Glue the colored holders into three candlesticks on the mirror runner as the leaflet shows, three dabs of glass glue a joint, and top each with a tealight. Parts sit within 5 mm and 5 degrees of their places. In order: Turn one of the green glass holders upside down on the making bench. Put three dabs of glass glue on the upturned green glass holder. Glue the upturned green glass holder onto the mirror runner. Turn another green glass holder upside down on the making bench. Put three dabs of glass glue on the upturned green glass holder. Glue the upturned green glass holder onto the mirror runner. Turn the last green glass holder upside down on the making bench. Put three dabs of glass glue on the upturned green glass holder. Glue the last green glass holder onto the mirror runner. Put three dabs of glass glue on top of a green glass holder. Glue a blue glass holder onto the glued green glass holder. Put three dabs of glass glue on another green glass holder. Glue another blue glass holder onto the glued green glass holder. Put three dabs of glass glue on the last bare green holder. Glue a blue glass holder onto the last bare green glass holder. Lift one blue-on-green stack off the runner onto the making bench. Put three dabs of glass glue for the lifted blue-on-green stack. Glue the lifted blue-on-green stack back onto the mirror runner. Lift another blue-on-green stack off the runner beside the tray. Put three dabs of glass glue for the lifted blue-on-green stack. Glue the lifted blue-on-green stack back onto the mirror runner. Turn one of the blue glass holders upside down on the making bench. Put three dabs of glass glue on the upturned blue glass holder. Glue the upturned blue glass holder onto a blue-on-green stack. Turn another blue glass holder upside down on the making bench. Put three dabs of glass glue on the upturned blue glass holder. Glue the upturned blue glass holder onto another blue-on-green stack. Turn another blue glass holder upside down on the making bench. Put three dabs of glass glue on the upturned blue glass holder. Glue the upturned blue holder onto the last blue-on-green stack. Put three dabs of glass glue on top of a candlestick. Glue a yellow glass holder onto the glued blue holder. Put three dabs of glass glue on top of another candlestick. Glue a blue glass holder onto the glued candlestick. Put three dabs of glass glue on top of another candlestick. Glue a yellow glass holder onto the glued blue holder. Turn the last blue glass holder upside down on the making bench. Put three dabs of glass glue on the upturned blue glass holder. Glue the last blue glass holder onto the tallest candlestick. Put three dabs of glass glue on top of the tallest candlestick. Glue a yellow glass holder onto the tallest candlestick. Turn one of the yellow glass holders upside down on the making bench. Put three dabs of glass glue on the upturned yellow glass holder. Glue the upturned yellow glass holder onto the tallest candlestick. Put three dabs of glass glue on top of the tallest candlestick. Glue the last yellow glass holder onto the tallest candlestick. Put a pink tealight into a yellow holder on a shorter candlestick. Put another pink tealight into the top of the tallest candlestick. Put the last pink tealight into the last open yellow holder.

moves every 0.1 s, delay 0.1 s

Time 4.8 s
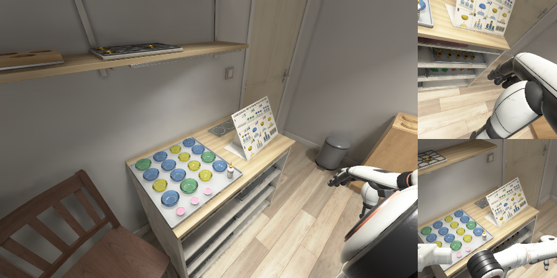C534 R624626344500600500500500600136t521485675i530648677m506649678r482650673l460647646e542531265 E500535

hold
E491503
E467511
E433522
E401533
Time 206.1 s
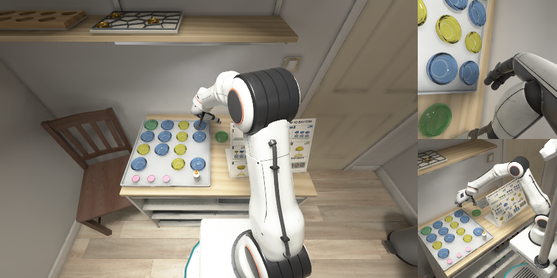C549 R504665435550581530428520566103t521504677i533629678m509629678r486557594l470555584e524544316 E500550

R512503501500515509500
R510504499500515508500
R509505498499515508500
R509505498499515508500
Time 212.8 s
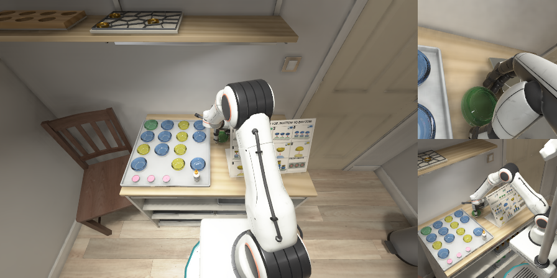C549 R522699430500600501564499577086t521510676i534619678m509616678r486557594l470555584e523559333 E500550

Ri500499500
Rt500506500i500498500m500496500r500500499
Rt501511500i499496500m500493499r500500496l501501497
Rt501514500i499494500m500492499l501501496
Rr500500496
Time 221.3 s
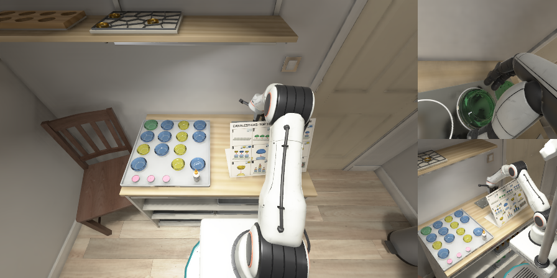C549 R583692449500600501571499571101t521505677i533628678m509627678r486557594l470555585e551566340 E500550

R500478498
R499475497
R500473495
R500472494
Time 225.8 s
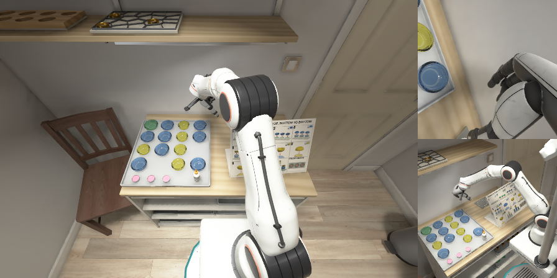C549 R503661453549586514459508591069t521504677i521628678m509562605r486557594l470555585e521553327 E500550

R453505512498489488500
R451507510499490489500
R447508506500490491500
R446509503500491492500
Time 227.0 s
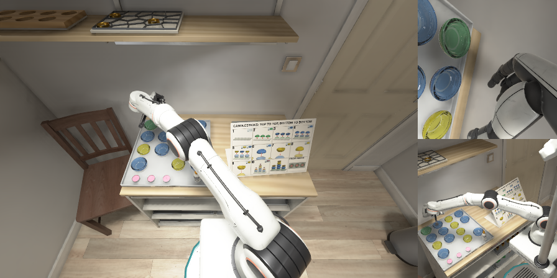C549 R435671456561567541431520570069t521505677i521628678m509562605r486557594l470555585e486591333 E500550

R450506491507490507500
R451506489506490508500
R460508490505491507500
R467511491504493507500
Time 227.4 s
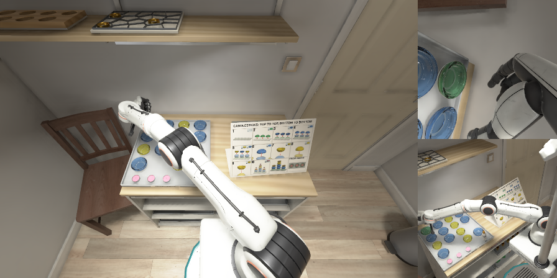C549 R413675453549568555421507561069t521505677i521628678m509562605r486557594l470555585e480596330 E500550

R479516494503495505500
R490518497502497503500
R498518499
R500515500
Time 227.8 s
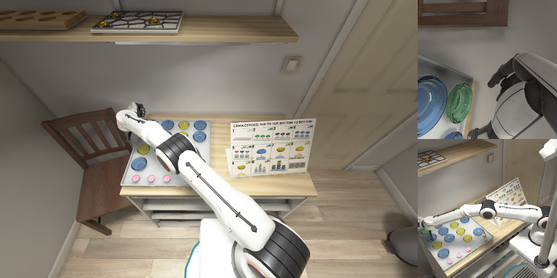C549 R404682451542568560418501557069t521505677i521628678m509562605r486557594l470555585e478601328 E500550

R501510500
R502505499
R502501499
hold
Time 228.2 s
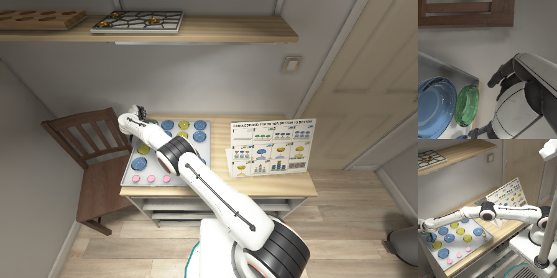C549 R404687452542568560418500557069t521505677i521628678m509562605r486557594l470555585e477605329 E500550

hold
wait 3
R502498499
R503498498
hold
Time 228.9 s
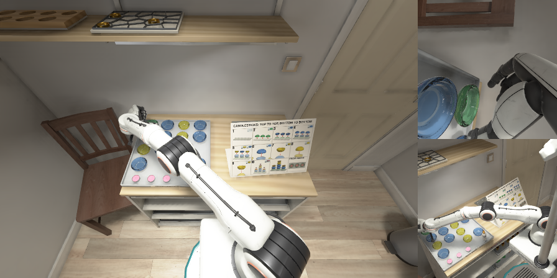C549 R404687452541568560418500557069t521505677i521628678m509562605r486557594l470555585e477605329 E500550

hold
hold
R501501498
R501504497
R502508496500499500500
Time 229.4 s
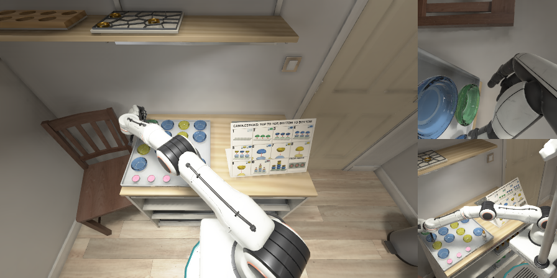C549 R405687452541568560418500557069t521505677i521628678m509562605r486557594l470555585e477604329 E500550

R503510496
R503509497
R502507498
R501506498
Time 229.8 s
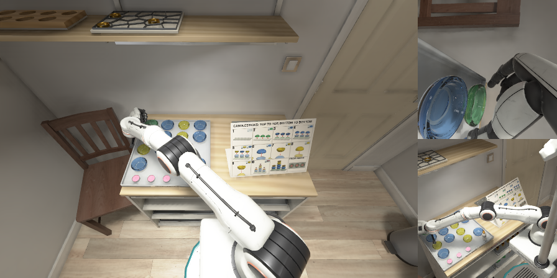C549 R405691451541568560417500556069t521505677i521628678m509562605r486557594l470555585e477605329 E500550

R501504499
R501502499501500500500
R502501499
R501501499
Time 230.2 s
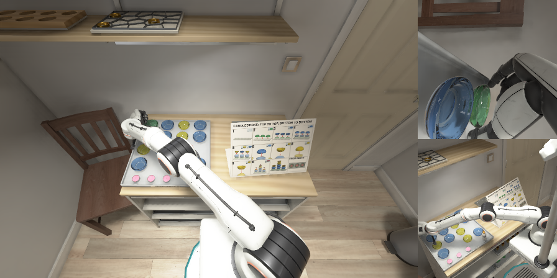C549 R405694451541568561417500556069t521505677i521628678m509562605r486557594l470555585e477607329 E500550

hold
hold
hold
R501499498
R500500497
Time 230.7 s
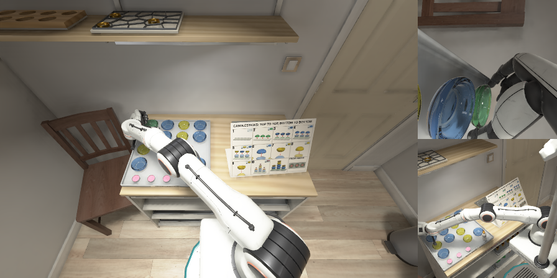C549 R405695451541568561417500556069t521505677i521628678m509562605r486557594l470555585e477608329 E500550

R500500497
hold
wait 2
Rt500504500i500496500
hold
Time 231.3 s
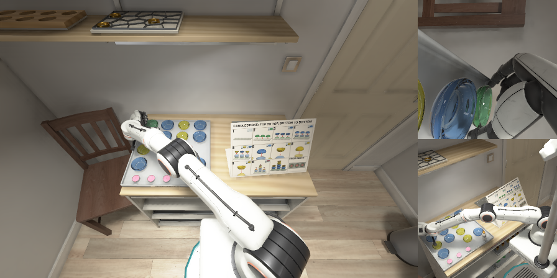C549 R405695450541568561417500556069t521505677i521628678m509562605r486557594l470555585e477608329 E500550

Rt500504500i500496500
Rt500504500i500496500
Rt500504500i500496500
Rt500504500i500496500
Rt500504500i500495500
Rt500499500i500501500
Rt500503500i500496500m500500499r500500499l500500499
Rt500508500i500491500m500500496r500500496l501501497
Rt501513500i501487500m500500495l501501496
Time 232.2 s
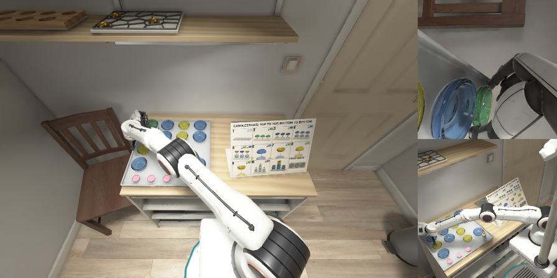C549 R405695450541568561417500556059t521512677i521621678m509562605r486557593l470555584e477608329 E500550

Rm500500495r500500496l501501496
Rt500513499i501487499m500500496r500500496l501501496
R502497498m500500496r500500496
R501495498m500500496r500501496l500501497
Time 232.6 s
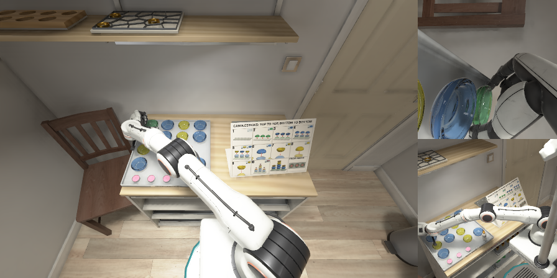C549 R405695450541568561417500556056t521513677i521620678m509562599r486557588l470557579e477608329 E500550

R501491499m500500496r500501496l500500497
R501485499i501488500m500500496r500501496l500501497
R501481499m500500496r499501496l500501497
R501479499m500501496
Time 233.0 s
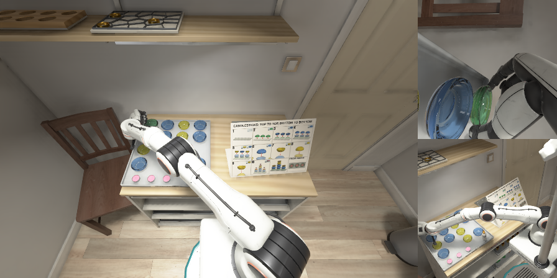C549 R405692450541568561417500556056t521513677i521619678m509562594r486558583l470557575e477605329 E500550

R503480499499502501500r499502498l500501498
R505479501499504504500
R509482503498507507500
R512483504497510509500m500501499r500502499
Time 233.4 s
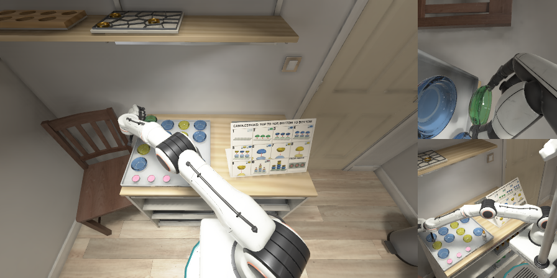C549 R406684450541569559419498558057t521513677i522619678m509563590r486560580l469559573e478599328 E500550

R514484504497511510500
R514484504497512511500
R515485504497512511500
R516486505497512511500
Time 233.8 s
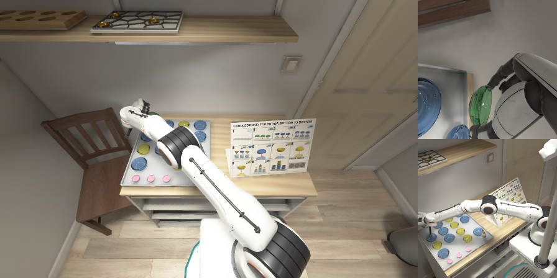C549 R411679452538578549430489571057t521513677i522619678m509564589r486561579l469559572e480594329 E500550

R517486505497513511500
R516486504497513511500
R516487503498513510500
R517486503498514510500
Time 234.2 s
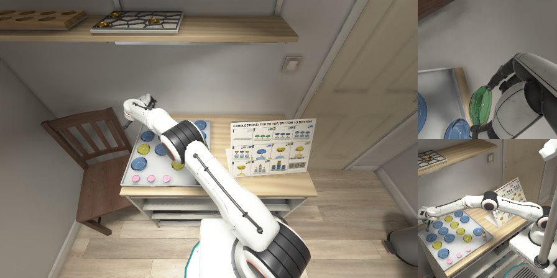C549 R417674454532586539447482583057t521513677i522619678m509564589r486561579l469559572e484589330 E500550

R517487502498514510500
R517487502498514510500
R518489502498514509500
R518490502498514509500
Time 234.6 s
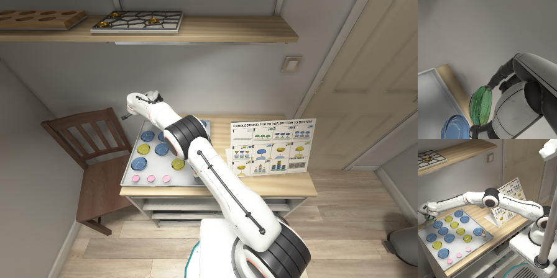C549 R423669455525592530469478593057t521513677i522619678m509564589r486561579l469559572e486585331 E500550

R518491501498514509500t501513500
R519491499499515508500
R521493498499515508500
R521493498499515507500
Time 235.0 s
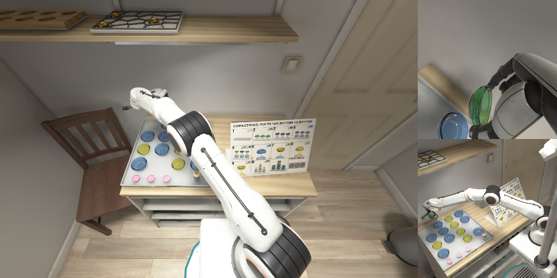C549 R431667455517596523493478597057t521513677i522619678m509564589r486561579l469559572e489582331 E500550

R522494499499515507500
R522496498499516506500
R523495497500516506500
R523496495500516505500
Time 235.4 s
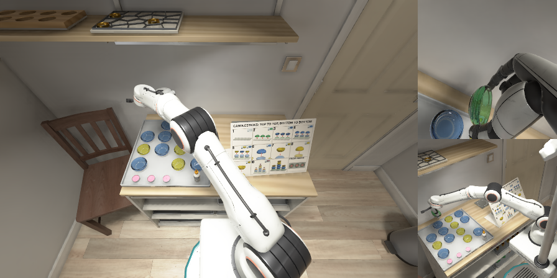C549 R439665455511598518518480596057t521513677i522619678m509564589r486561579l469559572e491578331 E500550

R524497495501516504500
R524498496501516504500
R524498495501517504500
R525499494501517503500
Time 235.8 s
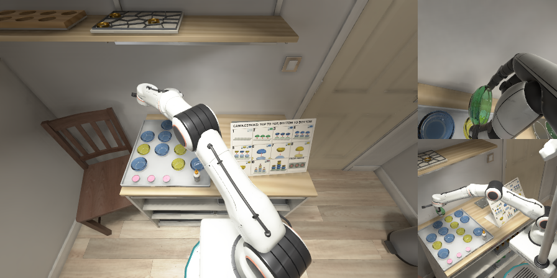C549 R449664453506598518543481588057t521513677i522619678m509564589r486561579l469559572e493576331 E500550

R523500494502515503500
R519501494502513502500
R515501494501510501500
R510499496501507500500
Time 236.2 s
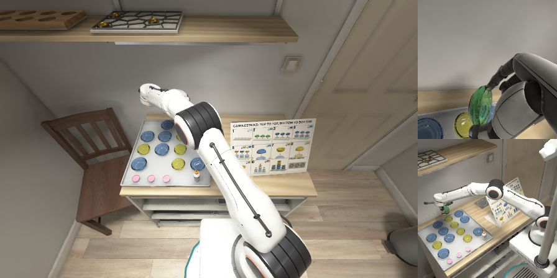C549 R458665451505598519563482576057t521513677i522619678m509564589r486561579l469559572e494574331 E500550

R506498498
R502499498500501500500
R501498499
R501498499
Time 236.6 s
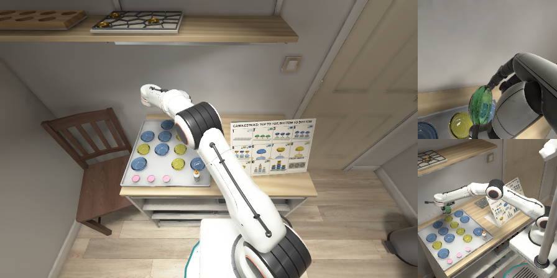C549 R461665451506598520568482571057t521513677i522619678m509564589r486561579l469559572e495574331 E500550

hold
R503498499500501500500
R505498498500503500500
R511498497502506501500
R517500495503510501500
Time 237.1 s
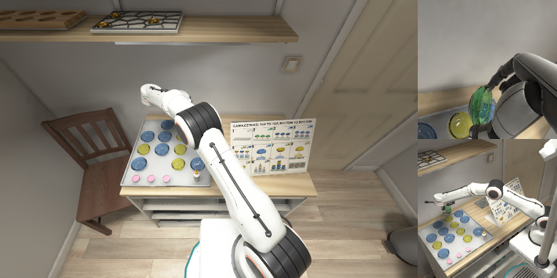C549 R461665451506598520569482570057t521513677i522619678m509564589r486561579l469559572e495575332 E500550

R523500494504514501500
R526501493504516501500
R527501493505517501500
R526502493506517501500
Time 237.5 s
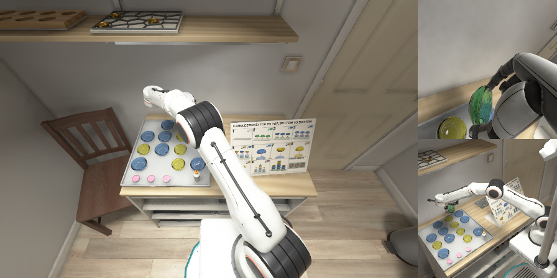C549 R470666449508597524581480554057t521513677i522619678m509564589r486561579l469559572e496574332 E500550

R525504492506517501500
R526504492507517501500
R526503493507517500500t502513499i500487499
R524501494507516500500
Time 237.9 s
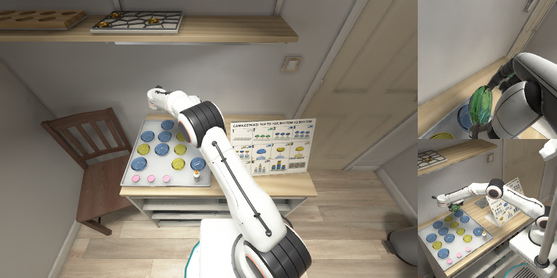C549 R481668446513594531593478530057t521513677i522619678m509564589r486561579l469559572e497575333 E500550

R523502494508516500500
R524503493508516500500
R524504493508516500500
R524504494509516500500
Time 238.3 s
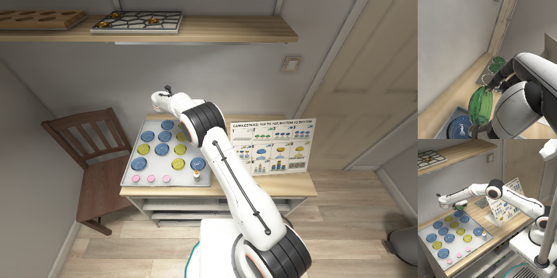C549 R492669444520590538597477504057t522513677i521619678m509564589r486561579l469559572e497577335 E500550

R523505494509515500500
R523506494509515500500
R523506495510515500500
R523506495510515500500
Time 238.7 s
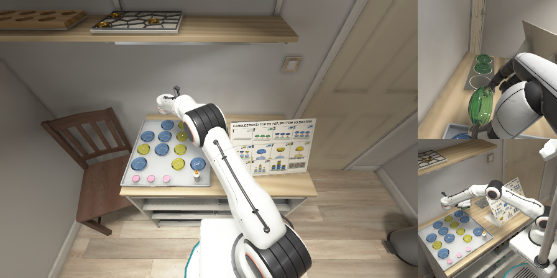C549 R502671443529585544595479478057t522513677i521619678m509564589r486561579l469559572e499580337 E500550

R523507494509515500500
R523507494510515499500
R523509493510515499500t500514500
R521509493510514500500
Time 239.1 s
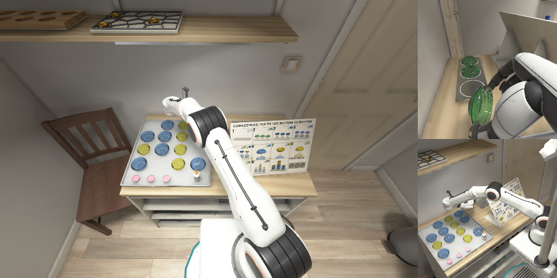C549 R512675441540577549587484454057t522513677i521619678m509564589r486561579l469559572e500585341 E500550

R522509493510514500500
R523509493511515499500
R521510493510514498500
R518510493509511498500
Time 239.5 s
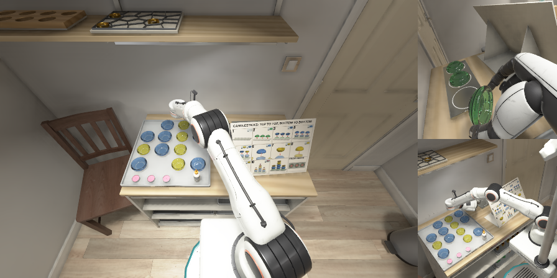C549 R522679438552569551575492434057t521513677i521619678m509564589r486561579l469559572e502591344 E500550

R515512493508509498500
R509514495507505497500
R504514497505502496500
R501513498504501496500
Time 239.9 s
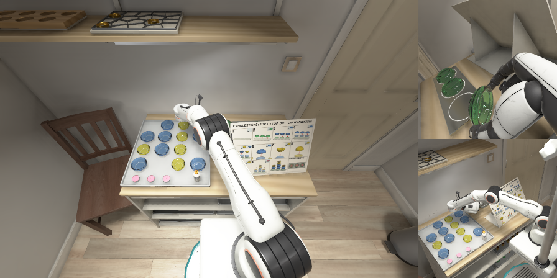C549 R529684436561560551565499424057t521513677i521619678m509564589r486561579l469559572e503597346 E500550

R500510499503500497500
R500506499502500498500
R501502498
hold
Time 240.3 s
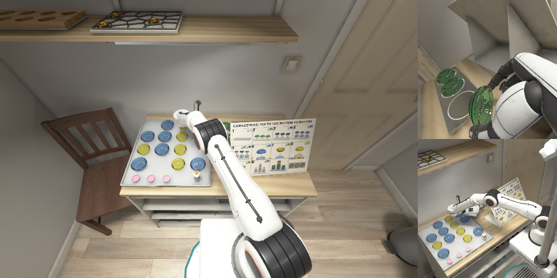C549 R529689436564555553564499423057t521513677i521619678m509564589r486561579l469559572e502603347 E500550

hold
hold
R501500501
R502501502501500500500
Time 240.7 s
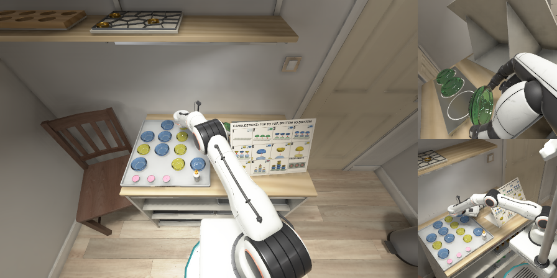C549 R529689436564555553564499423057t521513677i521619678m509564589r486561579l469559572e502603347 E500550

R502502501
R500502500
R498502498
R496500496
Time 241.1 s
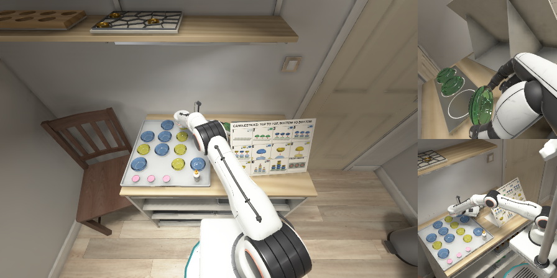C549 R529690437565554554564499423057t521513677i521619678m509564589r486561579l469559572e502605347 E500550

R496499495
R497499495
R497500495500500501500t500513499i502488500
R497500495
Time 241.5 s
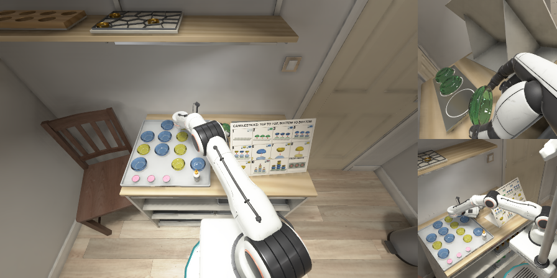C549 R527691436565554554564500423057t521513677i521619678m509564589r486561579l469559572e501605346 E500550

R497500495
R496501495499500501500
R496501495
R497501496498500502500
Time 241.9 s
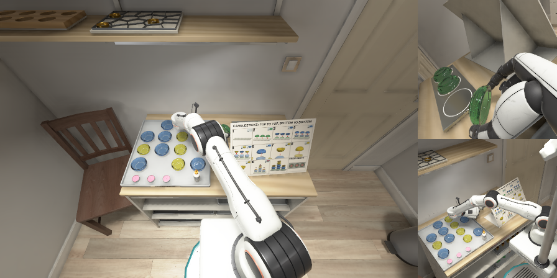C549 R525691434564555554564500423057t522513677i522619678m509564589r486561579l469559572e500604346 E500550

R497501496497500504500
R497500496497500505500
R497500497496500505500
R498500498495500505500
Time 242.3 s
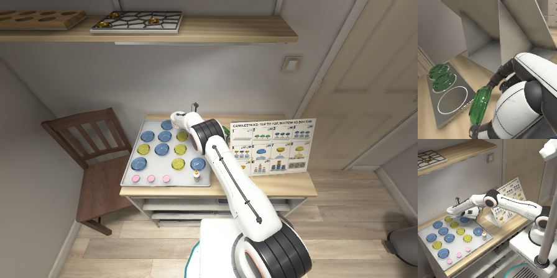C549 R523692433561560552564500423057t521513677i522620678m509564589r486561579l469559572e500602345 E500550

R499501497495500506500
R499501497495500507500
R498501497495500506500
R498501497496500505500
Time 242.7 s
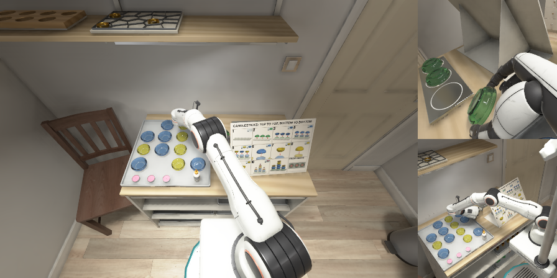C549 R522693431556568547564500423056t521514677i522619678m509564589r486561579l469559572e501599346 E500550

R498501497496500505500
R499501498496500505500
R499502498496500505500
R499503498496500506500
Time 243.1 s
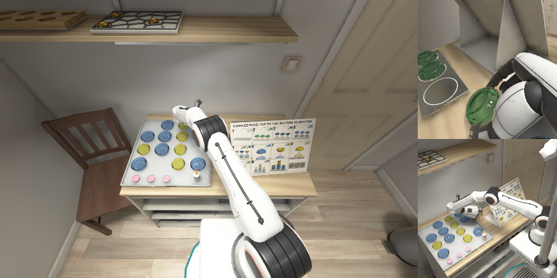C549 R520695430551575542564500423055t521514677i522619678m509564589r486561579l469559572e502598346 E500550

R500503498496500505500
R500502498496500505500
R500503498497499505500t502511500
R500502498497499504500
